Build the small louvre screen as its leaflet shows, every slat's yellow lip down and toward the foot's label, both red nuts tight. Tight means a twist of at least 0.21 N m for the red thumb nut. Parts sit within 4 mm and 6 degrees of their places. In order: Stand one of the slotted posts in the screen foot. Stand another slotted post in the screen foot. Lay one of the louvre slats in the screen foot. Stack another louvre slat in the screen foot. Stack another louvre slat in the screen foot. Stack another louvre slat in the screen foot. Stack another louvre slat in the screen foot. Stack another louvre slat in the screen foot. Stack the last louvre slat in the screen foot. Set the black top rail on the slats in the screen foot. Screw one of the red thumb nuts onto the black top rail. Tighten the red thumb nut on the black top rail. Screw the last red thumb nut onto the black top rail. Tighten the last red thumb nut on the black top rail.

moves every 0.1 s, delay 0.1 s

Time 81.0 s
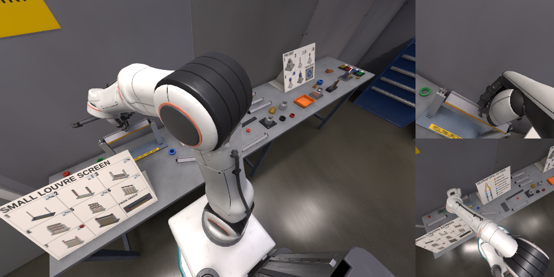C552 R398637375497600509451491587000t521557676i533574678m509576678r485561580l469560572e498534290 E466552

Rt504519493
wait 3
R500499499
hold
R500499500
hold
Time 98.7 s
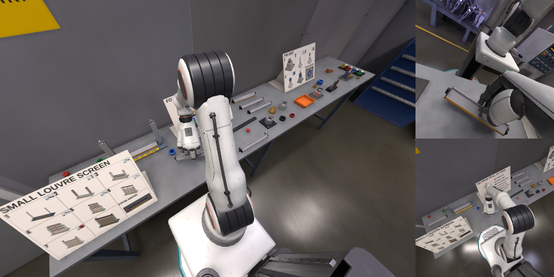C552 R480674361499600499523500403000t521558676i533576677m508577678r485561579l469560572e498544321 E466552

R493475499500484500500
R492479499500483499500
R492484499500482499500
R491487499500482499500
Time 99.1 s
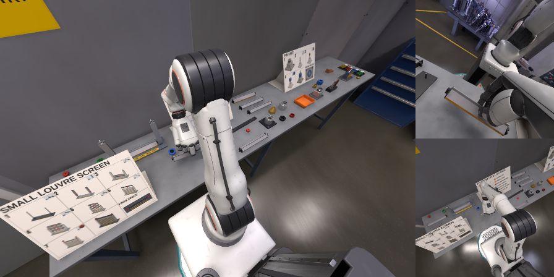C552 R477665361499600500547500412000t521558676i533576677m508577678r485561579l469560572e496541314 E466552

R490489499500482499500
R489490499499482500500
R489489499500482500500
R489489499500482500500
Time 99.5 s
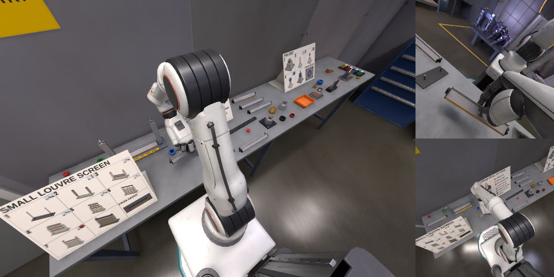C552 R473660361499600499570500428000t521558676i533576677m508577678r485561579l469560572e494540310 E466552

R489489498500482499500
R490489498500483499500
R489489498500482500500
R489489499500482500500
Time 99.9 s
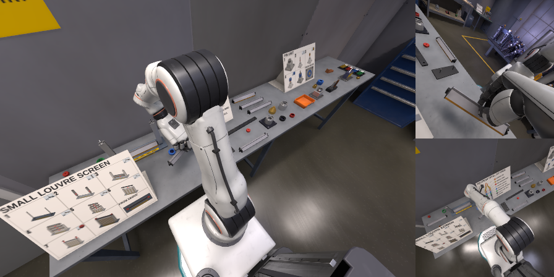C552 R468656360500600498587499451000t521558676i533576677m508577678r485561579l469560572e492539305 E466552

R490490499500483500500
R489489498500483500500
R489489498501482500500
R489488498501482500500
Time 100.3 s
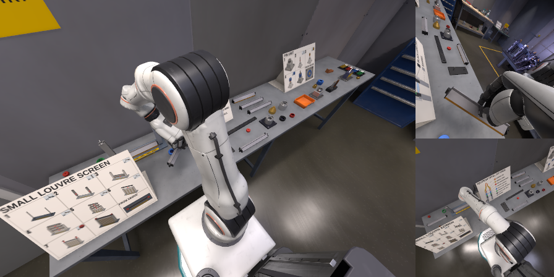C552 R463652360500600498596499473000t521558676i533576677m508577678r485561579l469560572e492538302 E466552

R490488499500482500500t501516494m500491495
R489488500500482500500
R488490500500482500500
R487490499501482500500
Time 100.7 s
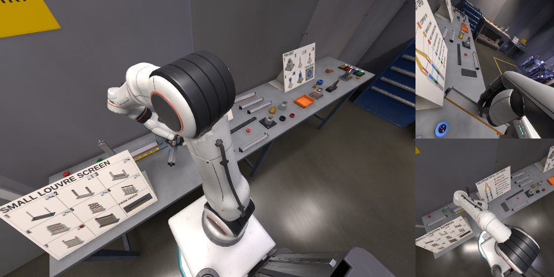C552 R458646360501600499600499504000t521558676i533576677m509576677r485561579l469560572e494536296 E466552

R486490499501482500500
R485491500501483500500
R484491501501482500500
R485492500501482500500
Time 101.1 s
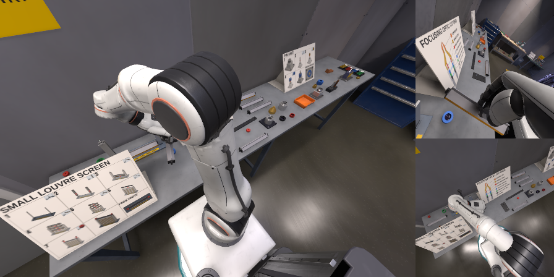C552 R452643360502600500596498528000t521558676i533576677m509577677r485561579l469560572e495535293 E466552

R486492499501482500500
R486492499500482500500
R485492499500483500500
R485491500501483500500
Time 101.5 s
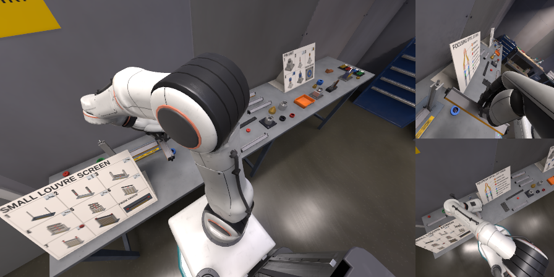C552 R444640360503600501583497556000t521558676i533576677m509577677r485561579l469560572e498534289 E466552

R485491500501482500500
R485491499501482500500
R484492499501482500500
R484492499501482500500
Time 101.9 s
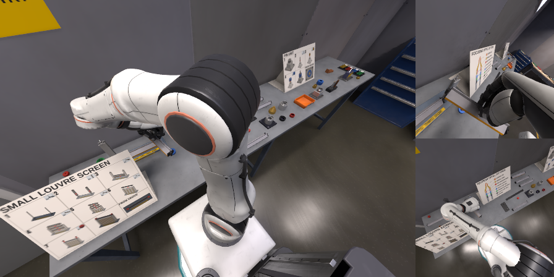C552 R437636361503600503564496577000t521558676i533576677m509577677r485561579l469560572e501533286 E466552

R485492499500482500500
R485491499500482500500
R485491500501482500500
R484491502501482501500
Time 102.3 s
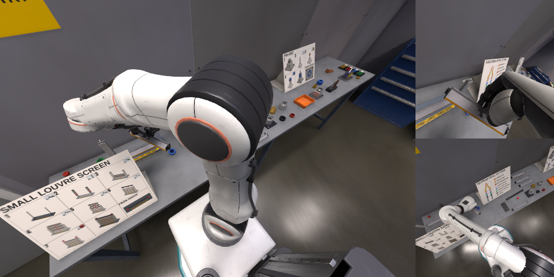C552 R429633361504600504540494591000t521558676i533576677m509576677r485561579l469560572e504532284 E466552

R485493503501482501500m499490494
R485495505501483501500
R483496507501483501500
R482496509501482501500
